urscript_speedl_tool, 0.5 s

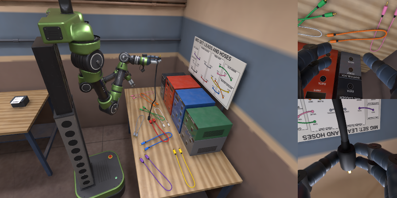R 83 400 1090, 85 10 52, -52 0 85, 19, tips 0 -18 145, 12 17 145, -12 17 145. L -131 788 1406, 43 88 19, -41 0 91, 45, tips 0 32 146, 12 -31 146, -12 -31 146. Base. Camera 1061, 2 56 83, 100 -4 0

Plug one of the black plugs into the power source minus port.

speedl(in_tool([0.000, 0.001, 0.000, 0.00, 0.00, 0.00]), a=5) # right
rq_move(247) # right
set_thumb([0.000, 0.000, 0.000]) # right
set_index([0.000, 0.000, 0.000]) # right
set_middle([0.000, 0.000, 0.000]) # right
speedl(in_tool([0.001, 0.001, 0.000, 0.00, 0.00, 0.00]), a=5) # left
rq_move(163) # left
set_thumb([0.000, 0.000, 0.000]) # left
set_index([0.000, 0.000, 0.000]) # left
set_middle([0.000, 0.000, 0.000]) # left
set_base([0.087, 0.248, -0.114])
